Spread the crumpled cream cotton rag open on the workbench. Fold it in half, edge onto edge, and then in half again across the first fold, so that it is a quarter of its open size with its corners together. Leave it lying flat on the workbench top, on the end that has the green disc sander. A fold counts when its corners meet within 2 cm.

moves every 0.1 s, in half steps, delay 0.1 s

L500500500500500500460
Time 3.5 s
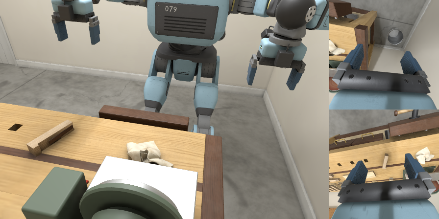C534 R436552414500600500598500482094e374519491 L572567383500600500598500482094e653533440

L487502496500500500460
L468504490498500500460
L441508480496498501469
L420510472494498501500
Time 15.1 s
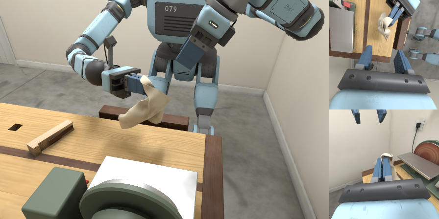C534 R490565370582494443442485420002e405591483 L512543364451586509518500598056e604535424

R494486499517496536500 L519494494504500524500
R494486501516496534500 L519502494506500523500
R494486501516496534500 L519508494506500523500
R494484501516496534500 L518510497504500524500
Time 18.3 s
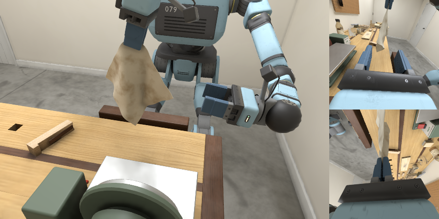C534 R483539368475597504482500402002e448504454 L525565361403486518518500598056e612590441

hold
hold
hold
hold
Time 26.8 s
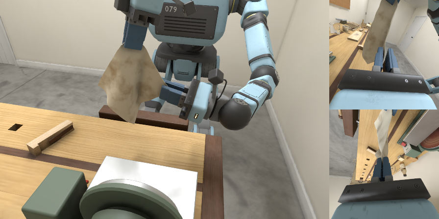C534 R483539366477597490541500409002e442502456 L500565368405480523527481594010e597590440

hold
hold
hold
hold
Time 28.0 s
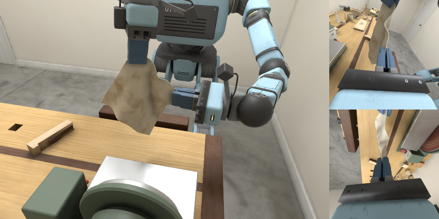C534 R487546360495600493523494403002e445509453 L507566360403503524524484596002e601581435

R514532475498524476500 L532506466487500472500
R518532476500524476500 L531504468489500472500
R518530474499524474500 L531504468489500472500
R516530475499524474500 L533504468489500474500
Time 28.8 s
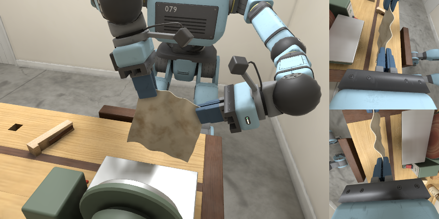C534 R494560349530595488483493402002e451523450 L521568345414546520519493598002e602559427

R516530475500524476500 L529504468489500474500
R516530475500524476500 L530504466489500472500
R516530475500524476500 L531504468489500474500
R511522482499518482500 L522502478490498481500
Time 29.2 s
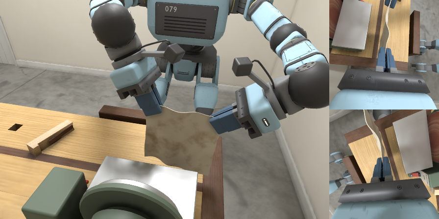C534 R497567343544588481464498407002e453530450 L529569338425564516519498598002e598548425

R508514488498510490500 L512502488494498487500
R503504495499504494500 L507500495
R500502500500502498500 L504500497
hold
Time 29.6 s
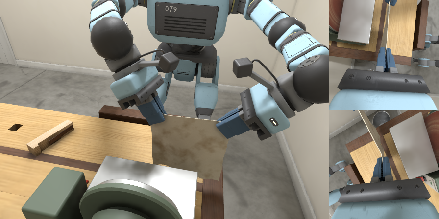C534 R499569341550584477458500409002e454534450 L531569336430571513518500598002e595544425

hold
hold
hold
hold
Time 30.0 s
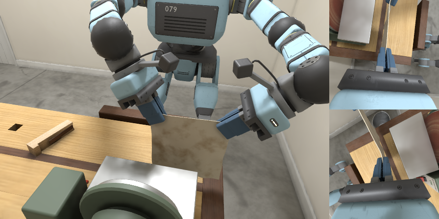C534 R499570341550584477457500410002e453534450 L531569336430571513518500598002e594544425

hold
R497518494 L501520496
R497536494 L501538496
R500540510e461514499 L504540511
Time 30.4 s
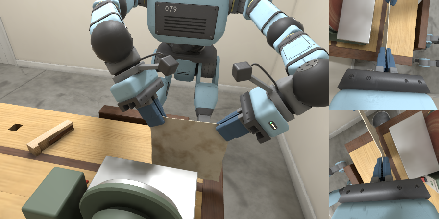C534 R499572341550584477457500410002e455534450 L531572335430571513518500598002e593544425

R503532530e410506506 L505532530
R507528548e402510510 L508528545
R508528553e413512514 L512528553
R508536553 L512536553e575544519
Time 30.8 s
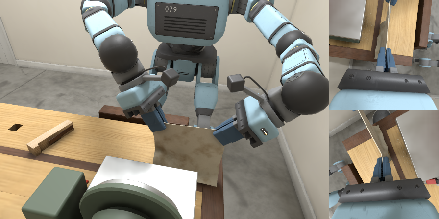C534 R500579348549584476457499410002e441537451 L532579342431571512517500598002e605554426

R508550553 L512550553
R507558552 L511556551
R507566552 L509566551
R507568548 L511568547
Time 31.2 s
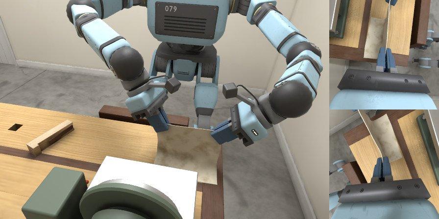C534 R502591359549584476457500410002e428541454 L534591354430571512518500598002e619564431

R506568546 L510568545
R506556542 L510554541
R505540540 L507538539e534518518
R504528534 L508528535
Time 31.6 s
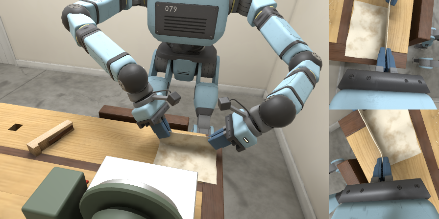C534 R504604369549584476457500410002e421547457 L536604363430571513518500598002e627574437

R503526530 L507526529
R502518520 L505518517
R500510510 L504508509
R499504504 L501506508
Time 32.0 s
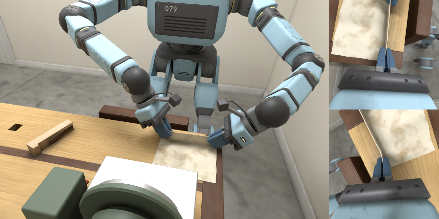C534 R505608374550584476457500410002e417549458 L537608368430570512518500598002e632576440

hold
hold
L500502498500500500500
hold
L500502500
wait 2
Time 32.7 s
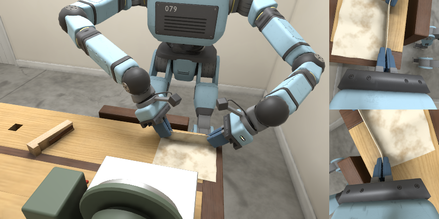C534 R505608374550584476457500410002e417549459 L537608369430571512518500598002e633576440

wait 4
R498504500500500502538 L502502500500500500538
R498502500500500502540 L504504499502500500540
R498500500502500500540 L504502499502500500540
R498494502502500500540 L504496499500500500535
R494490503500500500522 L508490499
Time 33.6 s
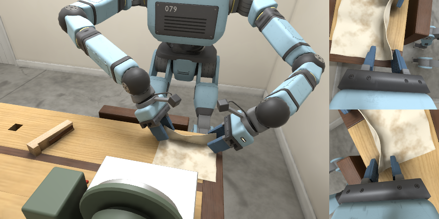C534 R505608375549584477457500410042e417549459 L537608369430571513518500598048e633576440

R491484504 L514486497
R483472507 L522478496
R476462511 L528468495500500498500
R455450510 L517462493497500486500
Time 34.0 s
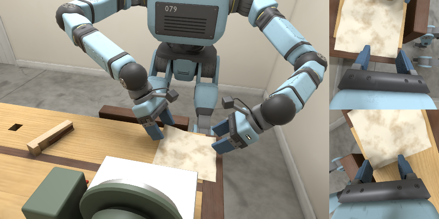C534 R502604376549584477457500410064e414546460 L540605368430571513518500598064e635575440

R430442509e444468527 L499460492495500474500
R418444505e444470529 L478464490494502469500
R415450503e447474530 L467472488494502467500
R413454502 L463480486494500469500
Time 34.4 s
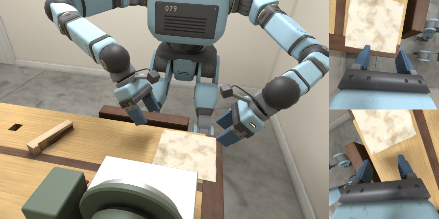C534 R489592377549584477457500410064e403540465 L541597366443581511518500598064e633566436

R411456500 L463484487494500469500
R410456498 L461484487494500469500
R410460498 L457484490494500469500
R410462498e463482529 L459486489494500469500
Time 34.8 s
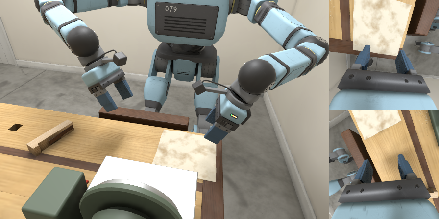C534 R469582378549584477457500410064e392537472 L532593363464593507518500598064e621558429

R408462499 L459488487494500467500e423456482
R408462499 L459490487494500467500e420456486
R412466498 L459488489493500471500
R435476498 L470492491494500479500
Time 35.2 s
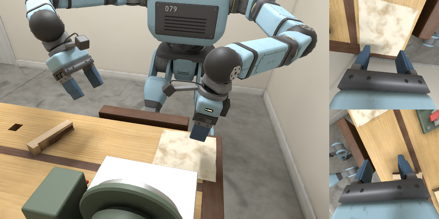C534 R449574377549584477457500410064e384533479 L523590360488599503518499598064e604548425

R461484497 L483494495497500486500
R486492499 L493498497
L498500498500500498500
R500500500
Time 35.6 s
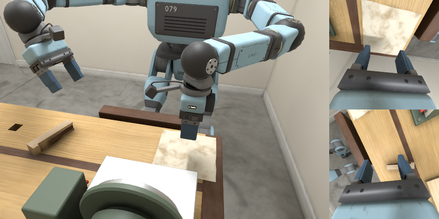C534 R439570377550584477457500410064e381533482 L519589359500600500518500598064e594545425

hold
L500502502
R500500500 L501516504
L501534506
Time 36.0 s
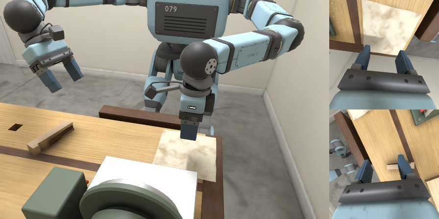C534 R438570377549584477457500410064e381533482 L519589359500600500518500598064e594545425

L499554508
L500568510500502500500
L500574510e505534507
L501570508500502500500e501528506
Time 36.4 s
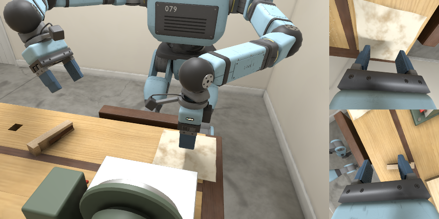C534 R438570377549584477457500410064e381533482 L519600361500600500519500598064e595551425

L501552504
L500532502
L500514500
hold
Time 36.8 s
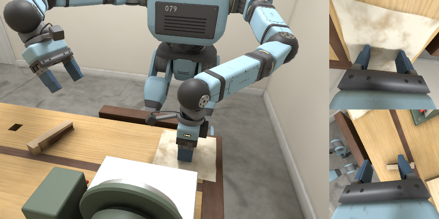C534 R438570377549584477457500410064e381532482 L519612362500600500520500598064e595556426

hold
L500500500
hold
L500502500
L500504500
L500506500
L500508500500500500493
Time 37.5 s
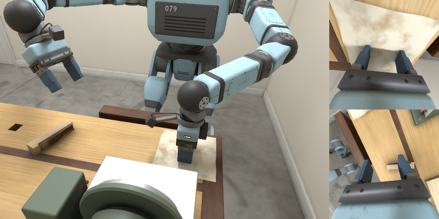C534 R438570377549584477457500410064e381532482 L519612362500600500520500598064e595556427

hold
R500502498 L502508500500500500490
L504508499500500500493
L504508499500500500490
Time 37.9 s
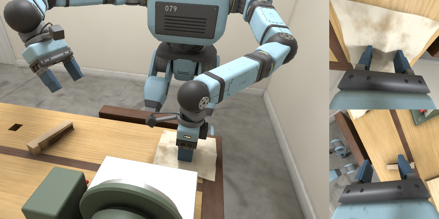C534 R438570377549584477457500410064e381532482 L519612362500600500520500598055e595557427

L504506499500500500490
L504508499500500500490
L504508499500500500490
L506508499500500500490
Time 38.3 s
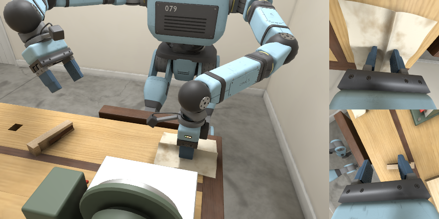C534 R438570377549584477457500410064e381533482 L519612362500600500520500598035e595557427

L506506497500500500490
L504508497500500500490
L504508499500500500490
L504508499500500500492
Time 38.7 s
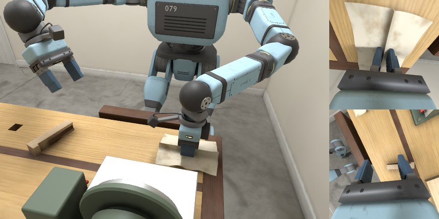C534 R438570377549584477457500410064e381533482 L520612362500600500520500598016e596557427

L504508497500500500494
L504508497
L504508499
hold
hold
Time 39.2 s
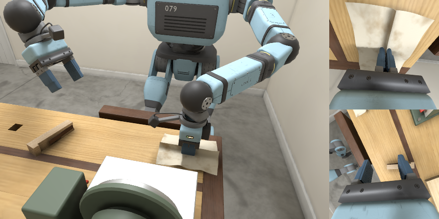C534 R438570377549584477457500410064e381532482 L520612362500600500520500598003e596557427

L502492500
L502480500
L500462500
L500450502
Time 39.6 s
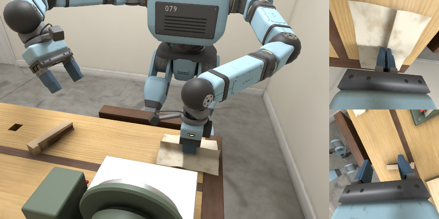C534 R438570377549584477457500410064e381533482 L521609362500600500520500598003e597556426

L500444500
L500446498
L502450487
L506456477
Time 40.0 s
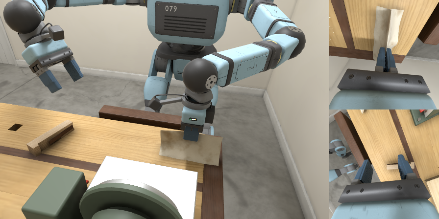C534 R438570377549584477457500410064e381532482 L521597361500600500520500598003e598551426

L507468462500498500500e477472496
L509480451
L513488447
L511494449
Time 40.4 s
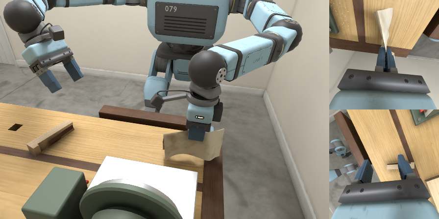C534 R438570377549584477457500410064e381533482 L523591352500600500519500598003e593546425

L509498462
L506500477500498498500
hold
hold
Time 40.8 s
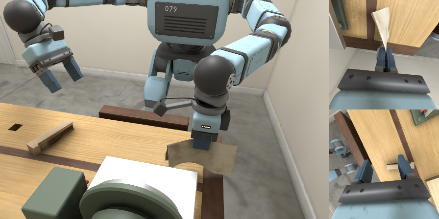C534 R438570377549584477457500410064e381533482 L524590345500600501518499598003e584544425

L500500500498500500500
hold
hold
hold
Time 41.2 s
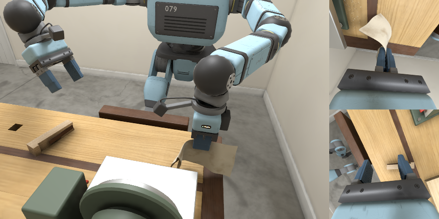C534 R438570377549584477457500410064e381533482 L524590345500600500518500598003e584544425

hold
hold
hold
hold
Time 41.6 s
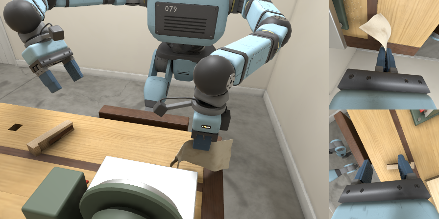C534 R438570377549584477457500410064e381533482 L524590345500600500518500598003e584544425

hold
hold
hold
hold
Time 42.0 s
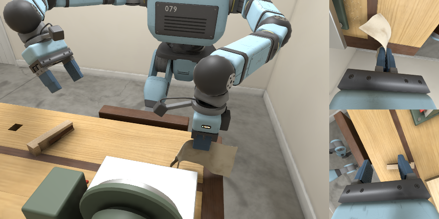C534 R438570377549584477457500410064e381533482 L524590345500600500518500598003e584544425

hold
hold
hold
hold
